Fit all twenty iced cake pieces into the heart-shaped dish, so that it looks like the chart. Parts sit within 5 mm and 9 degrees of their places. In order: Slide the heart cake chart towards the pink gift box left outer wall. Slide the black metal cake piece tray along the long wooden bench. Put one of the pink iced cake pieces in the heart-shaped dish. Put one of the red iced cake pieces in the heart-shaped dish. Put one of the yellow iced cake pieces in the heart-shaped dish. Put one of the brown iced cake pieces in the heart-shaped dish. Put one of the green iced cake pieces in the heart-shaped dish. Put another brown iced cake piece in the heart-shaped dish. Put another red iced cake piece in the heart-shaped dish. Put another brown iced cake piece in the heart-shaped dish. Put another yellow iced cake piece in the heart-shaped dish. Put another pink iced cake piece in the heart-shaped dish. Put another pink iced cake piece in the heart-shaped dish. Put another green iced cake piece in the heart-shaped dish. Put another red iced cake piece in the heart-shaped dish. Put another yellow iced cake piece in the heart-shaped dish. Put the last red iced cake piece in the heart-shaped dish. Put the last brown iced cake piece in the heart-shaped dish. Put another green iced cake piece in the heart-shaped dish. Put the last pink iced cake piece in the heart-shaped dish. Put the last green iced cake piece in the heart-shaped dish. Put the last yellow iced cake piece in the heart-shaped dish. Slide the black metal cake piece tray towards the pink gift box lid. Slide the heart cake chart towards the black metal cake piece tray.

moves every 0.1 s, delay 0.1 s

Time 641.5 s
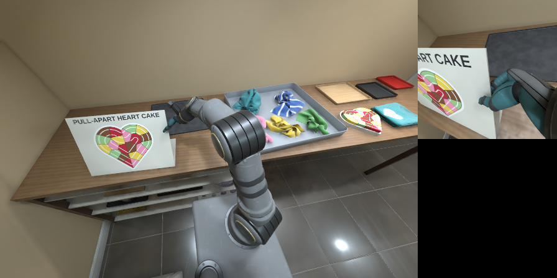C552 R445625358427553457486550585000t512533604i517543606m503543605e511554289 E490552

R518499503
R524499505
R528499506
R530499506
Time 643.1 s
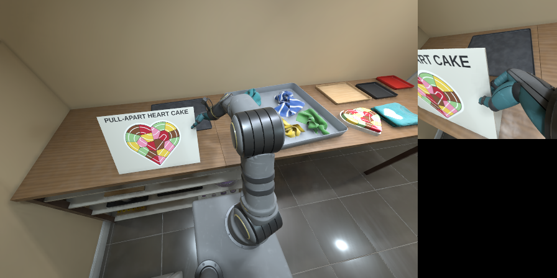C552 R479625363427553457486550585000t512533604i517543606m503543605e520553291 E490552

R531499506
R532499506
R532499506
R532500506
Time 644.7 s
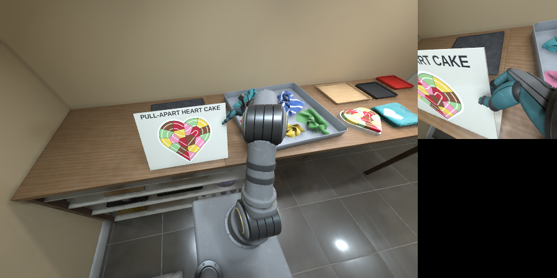C552 R517624370427553457486550585000t512533604i517543605m504543605e528557300 E490552

R532500507
R532501507
R531501507
R529501506e508511513
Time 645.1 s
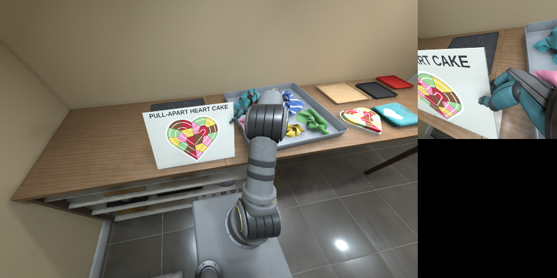C552 R526625372427553457486550585000t512533604i517543605m504543605e531560304 E490552

R526501506
R520500504
R514500503
hold
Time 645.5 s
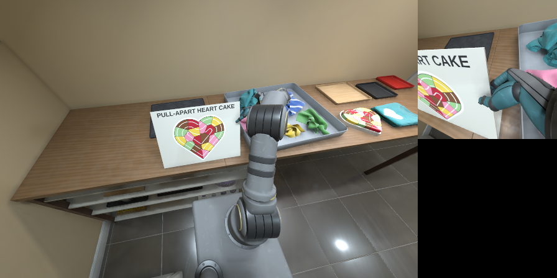C552 R534625373427553457486550585000t512533604i517543605m504543605e533564308 E490552

R504500501
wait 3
Rt502515494i499490495m500496498
Rt499500500i500499500m500499500
Rt500499500i500501500m500501500
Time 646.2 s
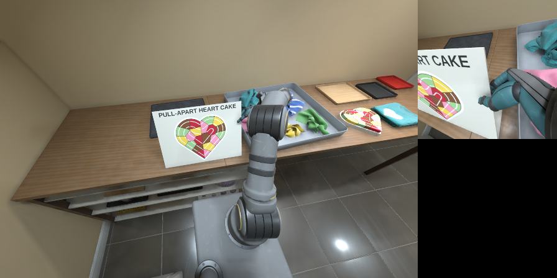C552 R535625373427553457486550585000t512533604i516543605m504544605e534564309 E490552

Rt500499500i501501500m500502500
Rt501499499i500502499m500502499
Rt500498500i500503500m500503500
Rt500492500i500511500m500509501
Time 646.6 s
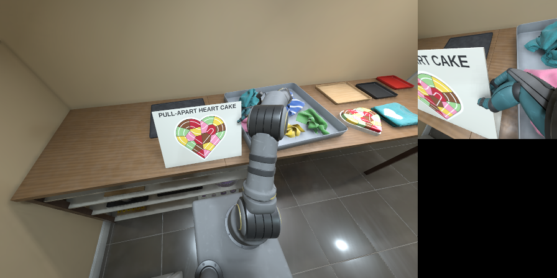C552 R535625373427553457486550585003t512530604i517545605m504546605e534564309 E490552

Rt500487500i500515500m500512500
Rt500487500i501515500m500512500
Rm500510500
hold
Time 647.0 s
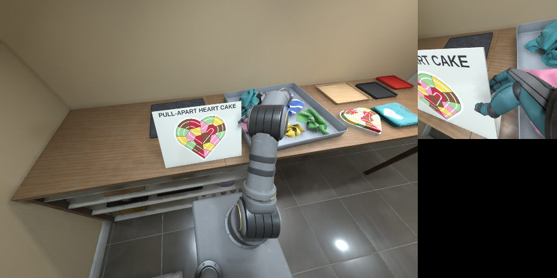C552 R535625373427553457486550585029t512518604i517561605m504559605e534564309 E490552

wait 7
R499500500
hold
hold
R500500500
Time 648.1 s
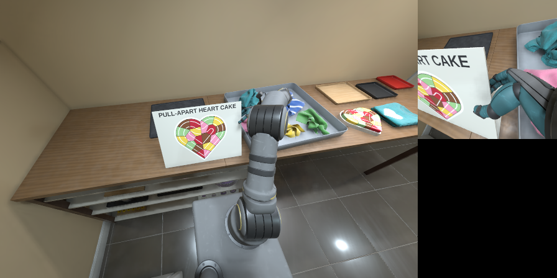C552 R535625373427553457486550585036t512515604i518563606m504563605e534564309 E490552

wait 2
R502499501i500501500m500501500
R505496503t501497500i500503500m500503500
R511492507m500503500
R516487510
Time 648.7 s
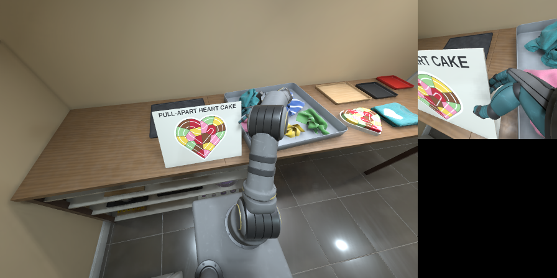C552 R536625374427553457486550585039t513514604i518565606m504565605e534564309 E490552

R521483513t500495500i500505500m500505500
R525481515t500498500i500502500m500502500
R527479517t500493500i500507500m500507500
R528478517t500498500i500502500m500502500
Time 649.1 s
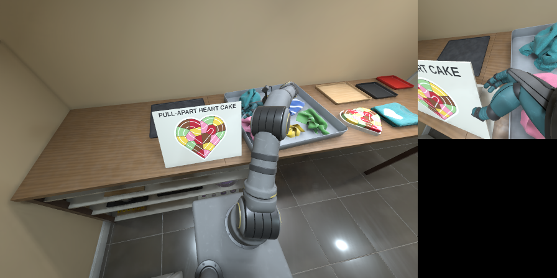C552 R542620378427553457486550585046t513510604i518569606m504569605e538567311 E490552

R529478517t500493500i500506500m500507500
R528478516t500498500i500502500m500502500
R527480515t500493500i500507500m500507500
R523482514t500498500i500502500m500502500
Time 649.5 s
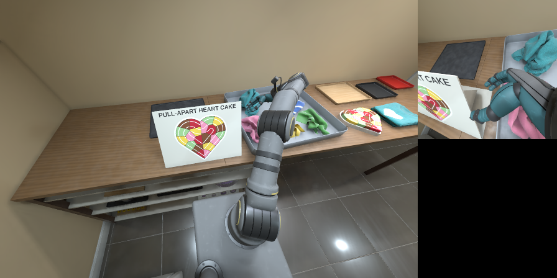C552 R551613383427553457486550585057t513505604i518574606m504574605e545574315 E490552

R519487510t500493500i500506500m500506500
R513491507t500489500i500510499m500510500
Rt500488499i500511499m500512500
R503497502
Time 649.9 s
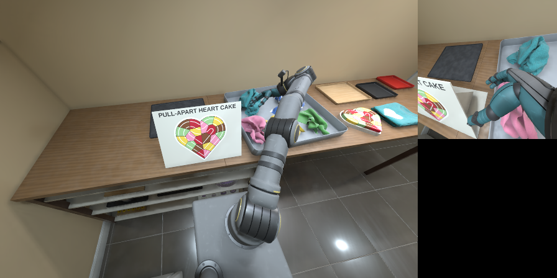C552 R557609386427553457486550585077t513495604i518585605m503584606e554584317 E490552

hold
hold
hold
Ri500502499
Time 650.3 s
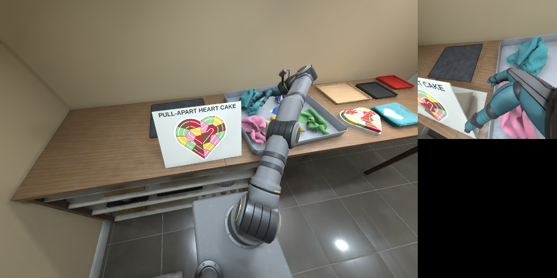C552 R557609386427553457486550585081t513489603i518587605m503590606e556586318 E490552

hold
hold
hold
hold
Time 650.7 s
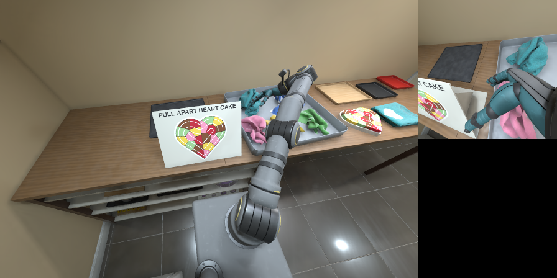C552 R557609386427553457486550585081t513489603i518586605m503590605e556586318 E490552

hold
hold
hold
hold
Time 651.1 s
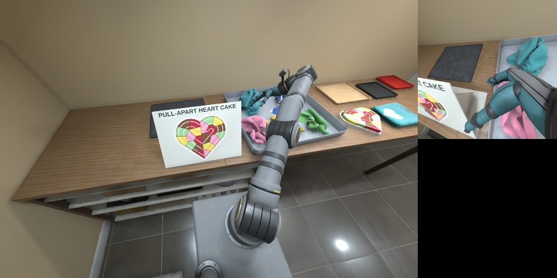C552 R557609386427553457486550585081t513489603i518586605m503590605e556586318 E490552

done
